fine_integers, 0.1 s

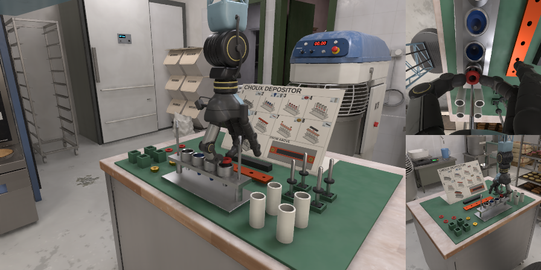R 530 59 1024, 0 0 -100, 98 -19 0, 25, tips 0 -26 158, 30 96 176, 0 22 161, -30 104 173. Camera -15 -260 1277, 78 56 -28, 58 -82 -2
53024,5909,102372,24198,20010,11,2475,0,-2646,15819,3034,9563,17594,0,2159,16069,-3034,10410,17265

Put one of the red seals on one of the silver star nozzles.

53126,6028,101910,24196,20011,7,1000,0,-1918,15470,3034,9540,17603,0,865,15471,-3034,10402,17270
